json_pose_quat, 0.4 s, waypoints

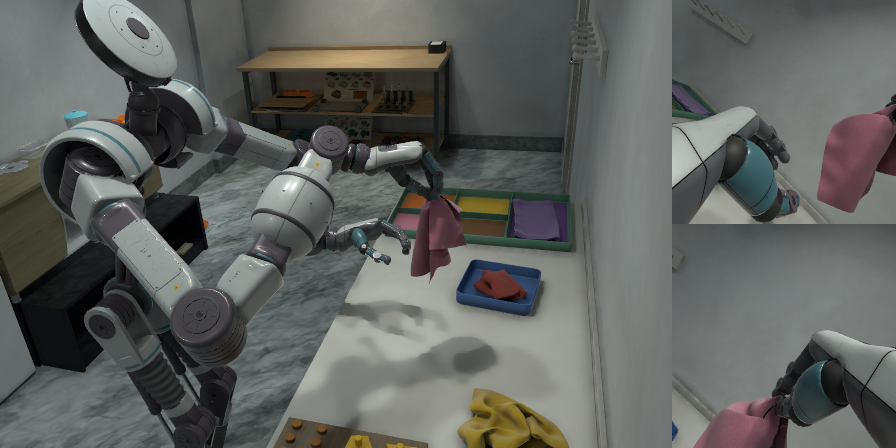R 761 -60 464, 57 10 -82, 81 14 57, 0, tips 21 48 154, 32 64 155, 6 58 153. L 658 47 242, 74 -63 -22, -67 -70 -25, 41, tips 22 -27 153, 30 -89 155, 5 -89 154. Base. Camera 842 -1306 1024, -21 87 -45, 98 20 -7
{"right": {"position": [0.761, -0.060, 0.464], "rotation": [0.192, 0.612, 0.731, 0.232], "gripper": 0.000, "thumb": [0.021, 0.048, 0.154], "index": [0.032, 0.064, 0.155], "middle": [0.006, 0.058, 0.153]}, "left": {"position": [0.658, 0.047, 0.242], "rotation": [0.140, 0.693, -0.360, 0.609], "gripper": 0.041, "thumb": [0.022, -0.027, 0.153], "index": [0.030, -0.089, 0.155], "middle": [0.005, -0.089, 0.154]}, "base": [0.000, 0.000, 0.000]}

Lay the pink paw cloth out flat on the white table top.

{"right": {"thumb": [0.025, 0.083, 0.138], "index": [0.028, 0.039, 0.144], "middle": [0.007, 0.052, 0.148]}, "left": {"position": [0.686, 0.035, 0.244], "rotation": [0.341, 0.598, -0.411, 0.598], "gripper": 0.043, "thumb": [0.021, -0.026, 0.153], "index": [0.030, -0.090, 0.155], "middle": [0.005, -0.090, 0.154]}}
